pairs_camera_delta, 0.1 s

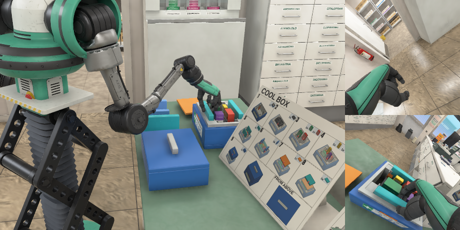R 143 -26 1298, -1 89 45, 99 -4 11, 16, tips 14 30 124, 24 60 126, 6 60 125, -10 43 56, -22 42 50. L -625 -267 1685, -1 91 41, 17 40 -90, 11, tips 16 -28 124, 15 -66 126, 6 -43 74, -10 -40 66, -21 -40 60. Base. Camera 630, 1 -91 -41

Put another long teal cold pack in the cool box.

R: position x=+0 y=+0 z=+0 rotation rx=+0.1 ry=+0.0 rz=-0.1 grip=+3 thumb thumb_x=+0 thumb_y=-1 thumb_z=+0 index index_x=+0 index_y=+2 index_z=+0 middle middle_x=+0 middle_y=+2 middle_z=+0 ring ring_x=+0 ring_y=+0 ring_z=+0 little little_x=+0 little_y=+0 little_z=+0 | L: position x=+0 y=+0 z=+0 grip=-1 thumb thumb_x=+0 thumb_y=+0 thumb_z=+0 index index_x=+0 index_y=+0 index_z=+0 middle middle_x=+0 middle_y=+0 middle_z=+0 ring ring_x=+0 ring_y=+0 ring_z=+0 little little_x=+0 little_y=+0 little_z=+0
